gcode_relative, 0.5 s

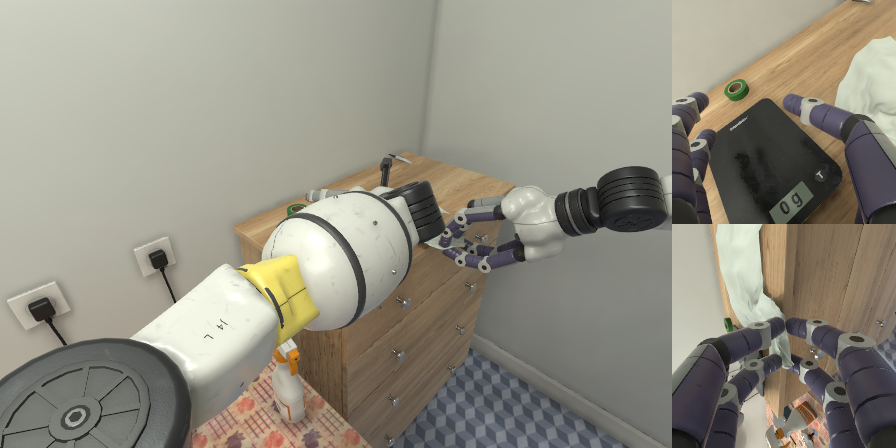R 738 -513 992, 78 21 -59, -57 -16 -81, 0, tips 30 -10 235, 29 14 236, -29 8 236, -29 -15 235. L 928 -360 1024, 81 -29 -50, -46 -85 -25, 101, tips 29 10 233, 29 -117 235, -29 -117 235, -29 117 235. Camera 308 116 1485, 71 -47 -52, -57 -82 -2

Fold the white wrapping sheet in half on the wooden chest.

T2 G91 G1 X0.1 Y-0.2 Z-2.7 A0.0 B0.0 C0.0 S101.5
